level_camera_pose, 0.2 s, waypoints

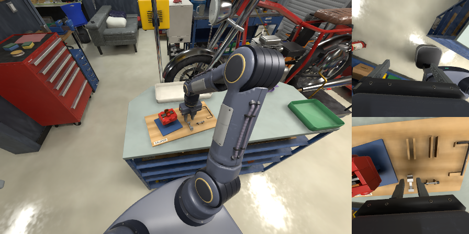R 77 597 472, 0 100 -1, 94 0 34, 32. L -510 372 48, 0 100 0, 87 0 50, 110. Base. Head -30 51. Camera 658, 0 78 63, 100 0 0
R519649368500600499594500534032 L372593262500600500587500550110 B500500500 E500500

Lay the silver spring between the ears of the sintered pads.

R519652368
